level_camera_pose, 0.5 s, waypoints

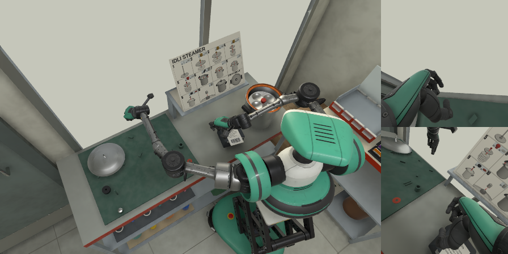R 141 1118 671, -8 99 -9, -72 0 70, 23, tips 16 20 106, 16 73 107, 6 43 74, -10 40 66, -21 39 60. L -306 1138 794, 8 98 16, 87 1 -49, 19, tips 17 -23 107, 17 -71 108, 6 -43 75, -10 -40 66, -21 -39 60. Base. Camera 1252, 0 84 54, 100 0 0
R535779418492599491428500570023t500500500i500500500m500500500r500500500l500500500 L423784449508598516587501451019t500500500i500500500m500500500r500500500l500500500 B500500500

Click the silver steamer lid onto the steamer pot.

R534780418492599492428500570024 L422786448509598516587500451018t501500500i500500499 B511564627
